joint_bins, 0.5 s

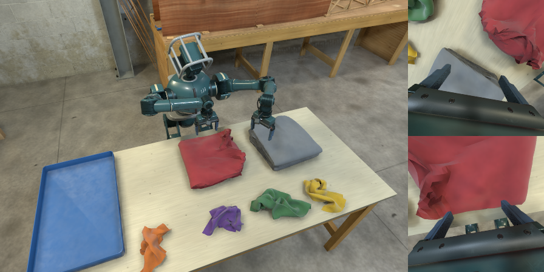R joints 120 15 -97 108 -62 83 89, 340 7 937, 0 0 -100, 0 -100 0, 110. L joints 116 40 -95 76 -75 104 -32, 527 256 1012, 5 0 -100, -93 -37 -5, 110. Torso joints 248. Base. Camera 1342 -356 1938, -67 23 -70, 33 95 0

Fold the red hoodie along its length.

128 128 128 128 128 128 128 254 118 109 135 121 127 124 75 255 128 128 128 128
